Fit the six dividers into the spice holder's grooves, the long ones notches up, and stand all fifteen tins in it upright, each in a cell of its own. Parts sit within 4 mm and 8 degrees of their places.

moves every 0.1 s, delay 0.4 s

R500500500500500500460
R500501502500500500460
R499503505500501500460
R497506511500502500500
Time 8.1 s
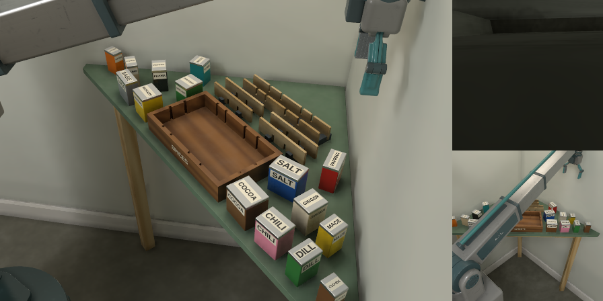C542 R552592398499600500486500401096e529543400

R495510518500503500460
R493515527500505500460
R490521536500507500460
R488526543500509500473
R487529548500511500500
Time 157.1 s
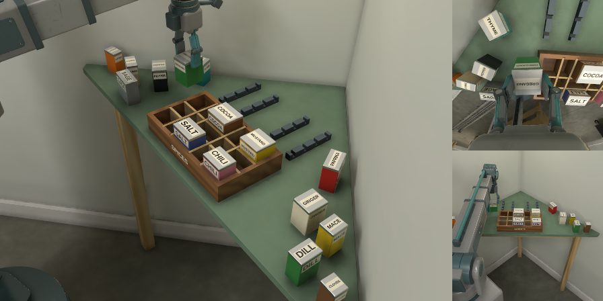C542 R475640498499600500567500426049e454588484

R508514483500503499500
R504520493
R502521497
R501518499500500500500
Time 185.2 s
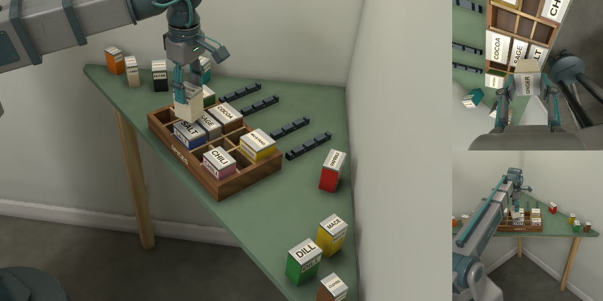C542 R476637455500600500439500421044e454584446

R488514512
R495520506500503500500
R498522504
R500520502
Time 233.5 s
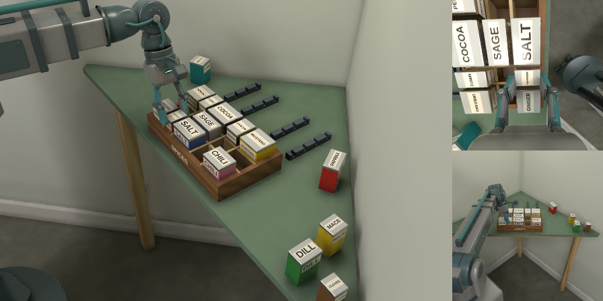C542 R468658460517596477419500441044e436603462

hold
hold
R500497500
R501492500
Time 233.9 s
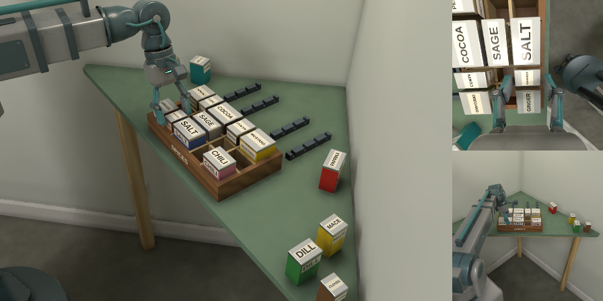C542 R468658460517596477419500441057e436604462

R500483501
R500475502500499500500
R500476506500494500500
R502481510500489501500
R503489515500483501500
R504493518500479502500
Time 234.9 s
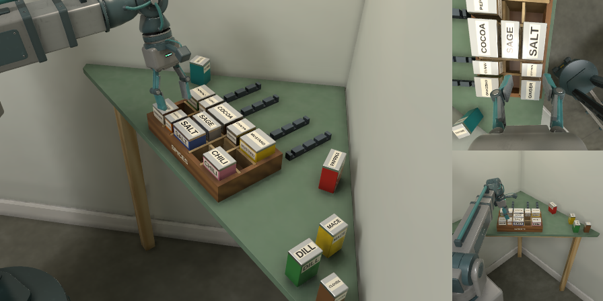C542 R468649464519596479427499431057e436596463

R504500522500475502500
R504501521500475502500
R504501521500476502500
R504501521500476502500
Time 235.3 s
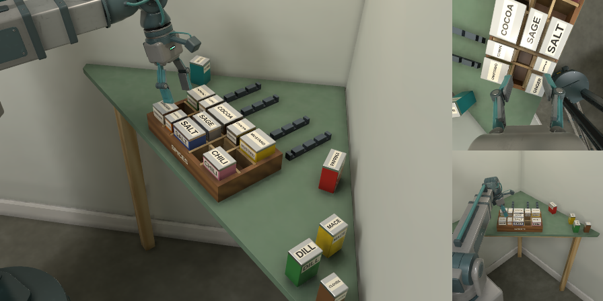C542 R470648471522596484449498414057e436595466

R505500521500476501500
R505499521500475501500
R505499521500475502500
R505498521500475502500
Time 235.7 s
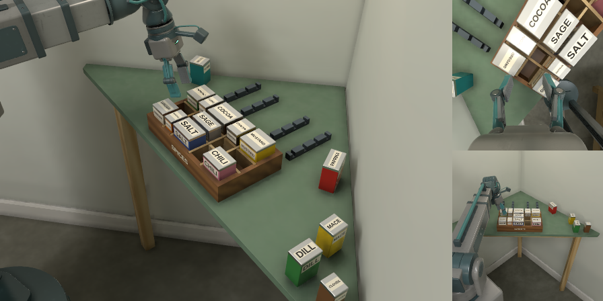C542 R471648477523597491474497403057e436595469

R505498522500475502500
R505498522500475502500
R504499522500475502500
R504499521500476502500
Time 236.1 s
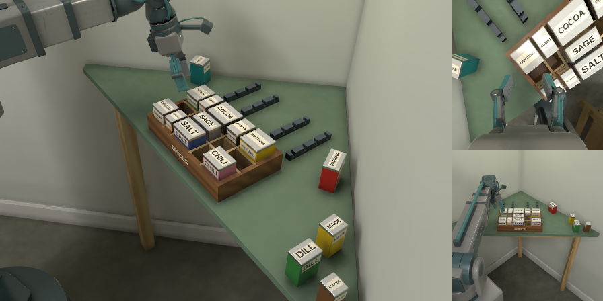C542 R472648484523597497502496400057e438595472

R503500521500476502500
R503500521500476502500
R503501522500475502500
R503500522501475502500
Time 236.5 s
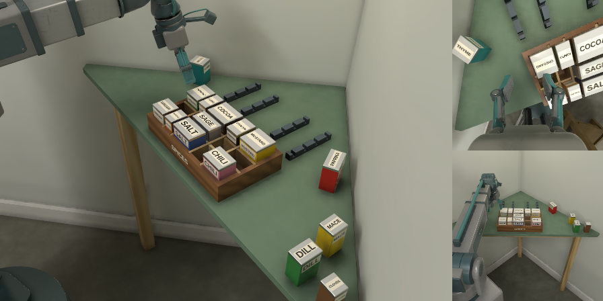C542 R474648491521598503530496405057e440594476

R504500523501475502500
R504499522500475501500
R504500522500475501500
R504501521500476501500
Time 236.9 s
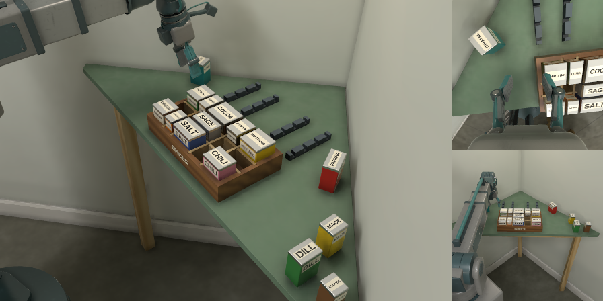C542 R475648498517598508555497416057e444594479

R504501519500478502500
R504501517500481502500
R503502516500486501500
R503504517500491501500
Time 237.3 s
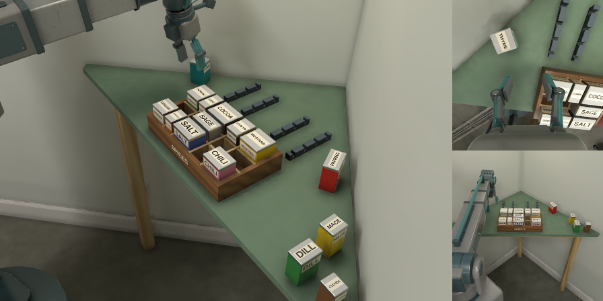C542 R476648506512598513578498438057e449594485

R503506519500495500500
R503507521
R503508522
R503508522
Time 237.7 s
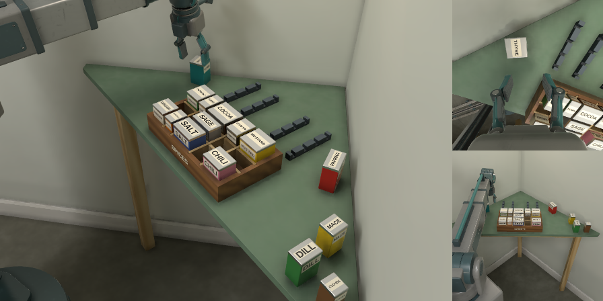C542 R477648511508599514588500452057e452594488

R503507518
R503505514
hold
R501501504
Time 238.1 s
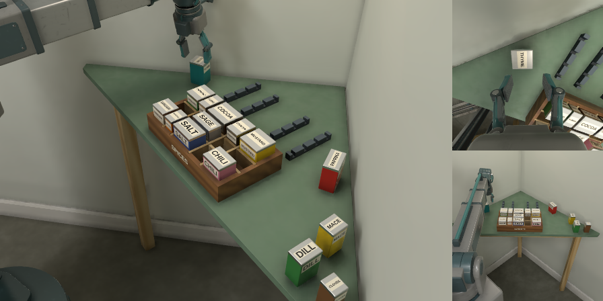C542 R478650518508599515589499455057e453596494

hold
hold
hold
hold
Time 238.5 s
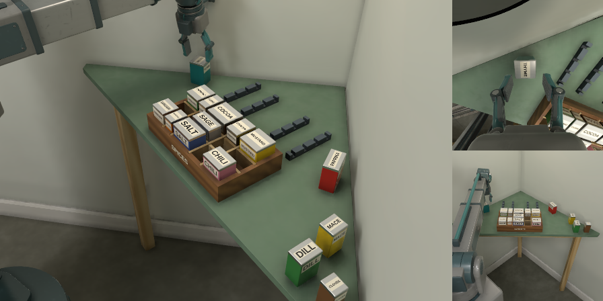C542 R479652522508599515589499455057e455597498

hold
R499502502
R499504504500500501500
R498506505
R499508506
R500510505
R501512504501500500500
R501513502
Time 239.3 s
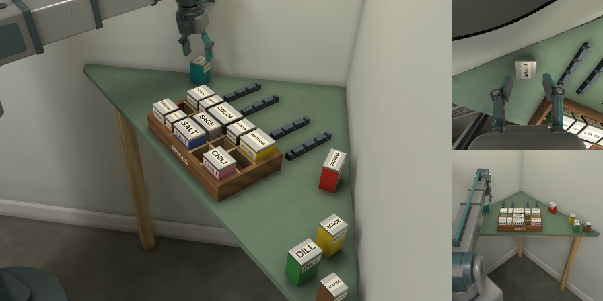C542 R479653523508599515589500455057e454598499

R501513501
R502511501
R502509501
R501506501
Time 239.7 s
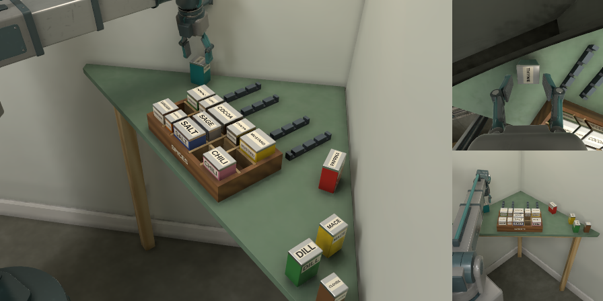C542 R479656524507599515589500455057e455600501

hold
R500501500
hold
hold
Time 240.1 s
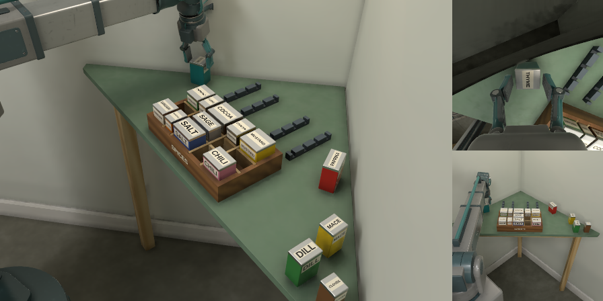C542 R479659525507599516589501455057e455603501

R500500500500500500460
R500500500500500500460
R500500500500500500460
R500500500500500500460
R500500500500500500490
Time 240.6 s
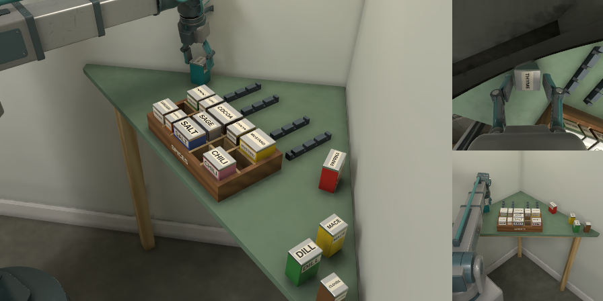C542 R479660525507599516589501455057e455604501

R500500500500500500490
R500500500500500500490
hold
hold
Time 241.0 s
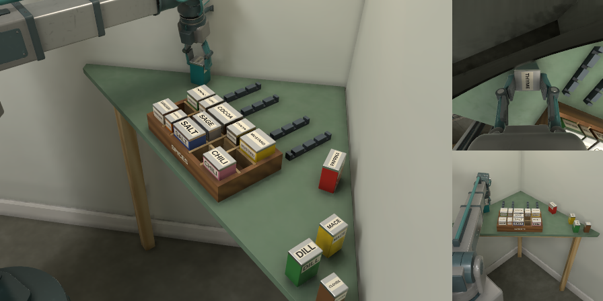C542 R479660525507599516589501455044e455604501

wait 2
R499497500
R499493500
R499486497
R499479493
R498470487
R497463482
R497458478
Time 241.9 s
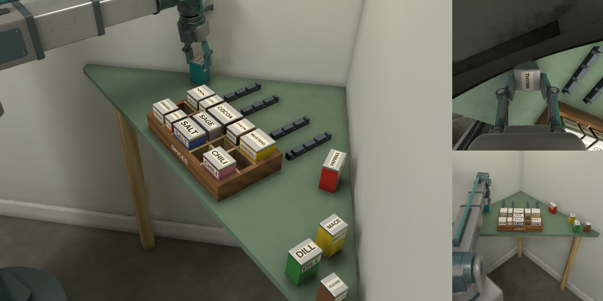C542 R479659525507599516589501455044e455603501

R498458476500501500500
R499466474500506500500
R500475472500512500500
R502486469499518500500
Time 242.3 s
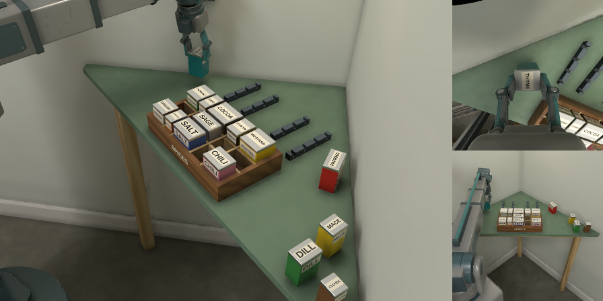C542 R478649521507599516589501455044e455596498

R503492467499522500500
R504497465499524500500
R504498465500525500500
R504498465500526500500
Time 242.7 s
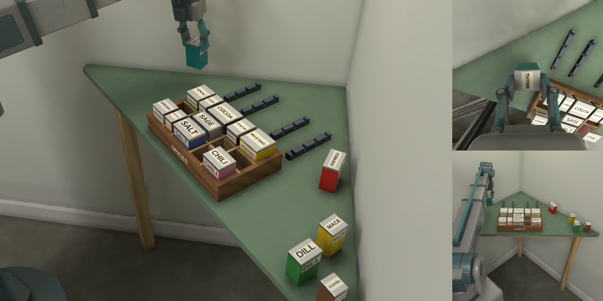C542 R478639512509598515585501448044e453586490

R503498465500526500500
R502499465500525500500
R501500465500525500500
R502501465500525500500
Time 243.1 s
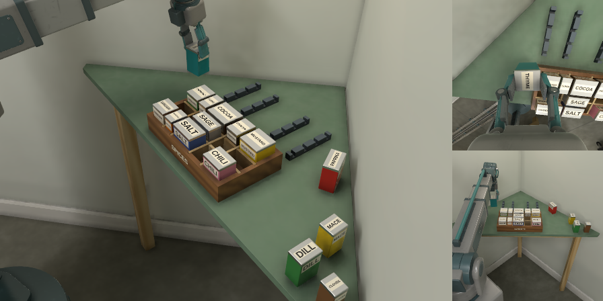C542 R480637500512599511566500425044e451585480

R503501465500525500500
R504501465499525500500
R505501465499525500500
R504500466499525500500
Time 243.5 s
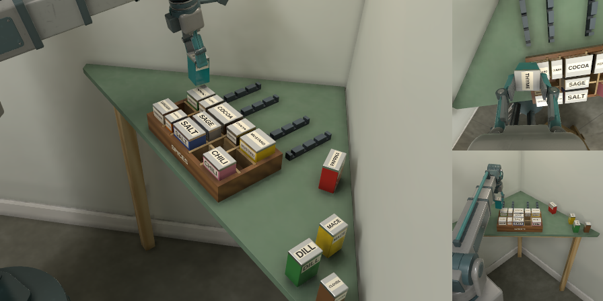C542 R480637490515599508545501411044e450585474

R504500465500525500500
R504499466500525500500
R504499466500525500500
R504499466499525500500
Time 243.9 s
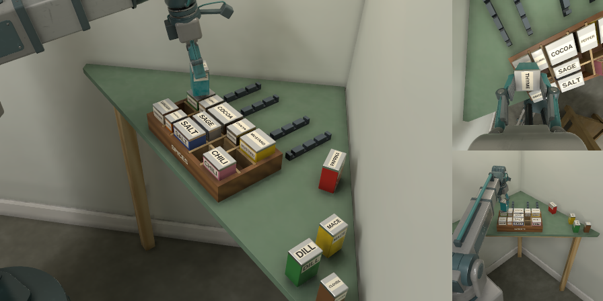C542 R482637479516599503519500402044e450585466

R503499466499525500500
R503500466499525500500
R503501467500525500500
R503501467500525500500
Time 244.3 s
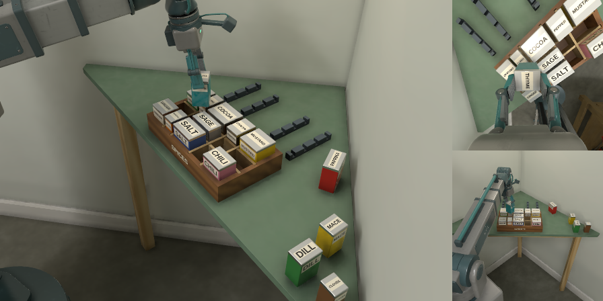C542 R483637468516599499490501400044e451585459

R503500467500525500500
R502500466499525500500
R502500465499525500500
R503501466499525500500
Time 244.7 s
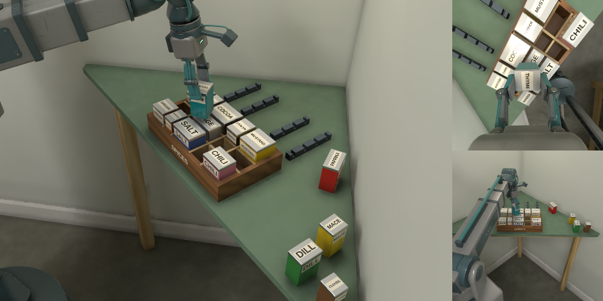C542 R484637457515599494463500407044e452585452

R503501467500524500500
R503501472500521500500
R502501477500518500500
R502505484500512500500
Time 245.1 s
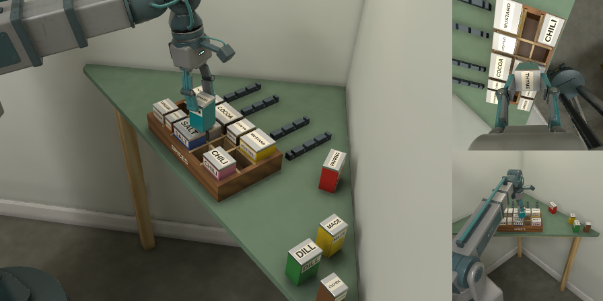C542 R485638446513599490438500421044e453585445

R501511489499507500500
R501517495
R501521498
R500519500
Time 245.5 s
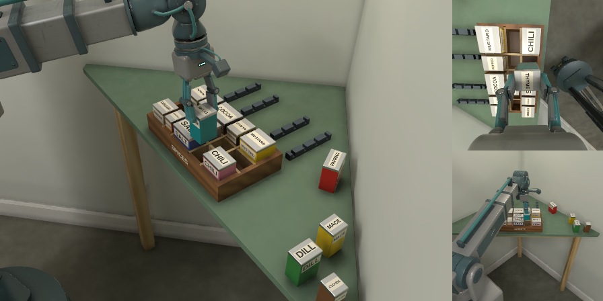C542 R486638437510599487422500438044e456585439

R500515500
R500509500
hold
R500501500
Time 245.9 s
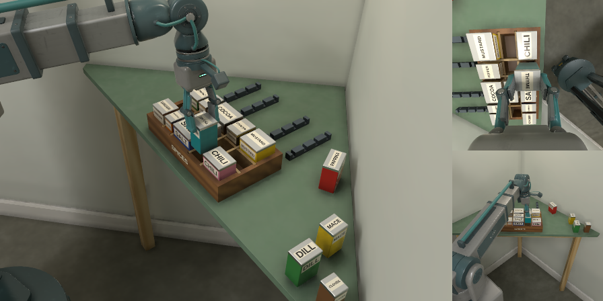C542 R486643435509599486419499441044e457589437

hold
hold
hold
hold
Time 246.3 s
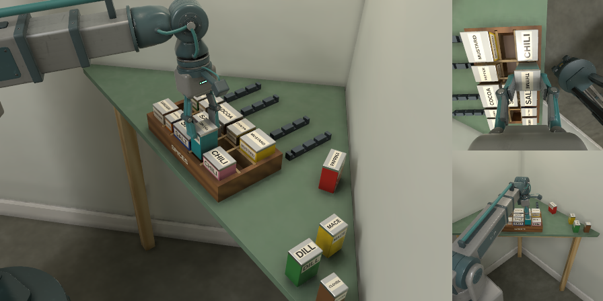C542 R486646435510599486419499441044e456593437

R500501500501500500500
R500502499502500500500
R500504499503500500500
R501504499
R501504499
R500504500
R499504500
R499504500
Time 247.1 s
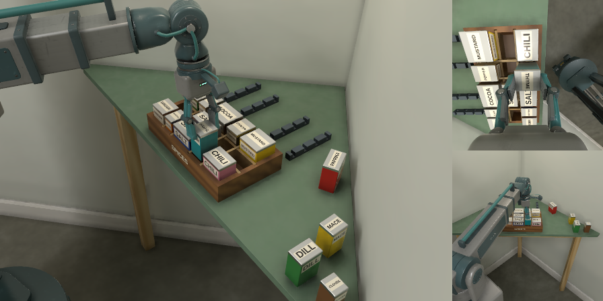C542 R486647435509599488419500441044e456593436

hold
hold
hold
hold
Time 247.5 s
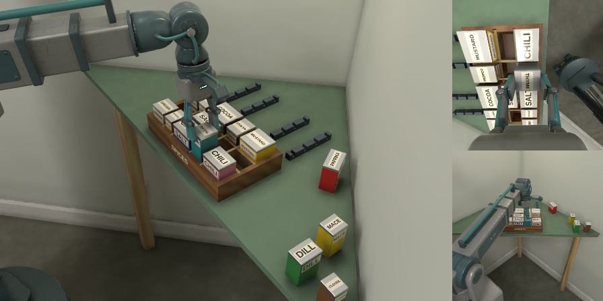C542 R486649435510599489419501441044e456594436

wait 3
R500504499
R500508499
R500513500
R500517500
R500517501
R500516501
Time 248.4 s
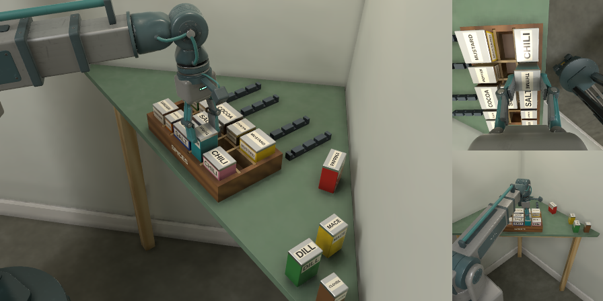C542 R486649434510599489419501441044e456595436

R500513501
R500509500
hold
hold
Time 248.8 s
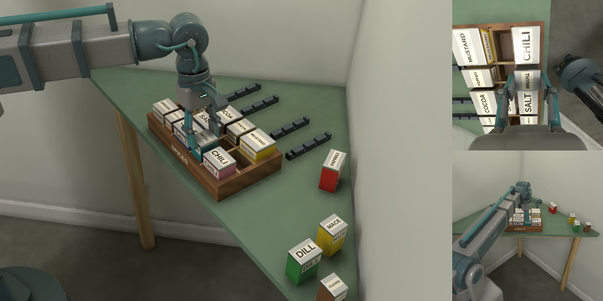C542 R486655434510599489419501441044e456600436

hold
hold
hold
hold
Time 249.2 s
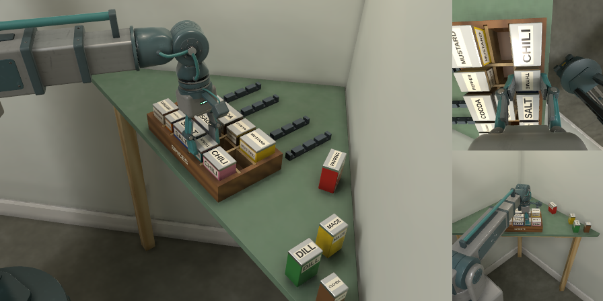C542 R486658435509599489419501441044e456602436

hold
R500501500501500500528
hold
hold
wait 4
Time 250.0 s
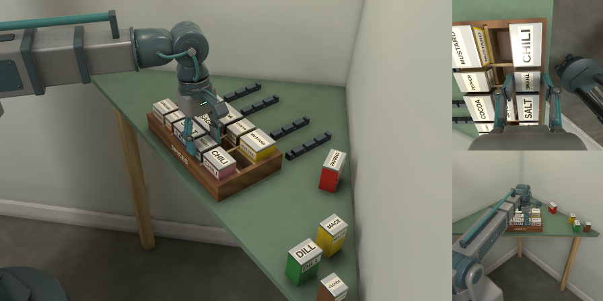C542 R486658434510599489419501441056e456602435

hold
R500496501
R500491501
R499482502
R501476501
R513475499499498500500
R527479496499495500500
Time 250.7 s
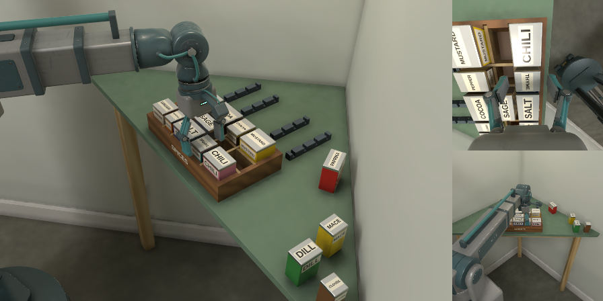C542 R486658434510599489419501441072e456602435

R544487492499491500500
R553494490499488500500
R558498488499485500500
R560499488499483499500
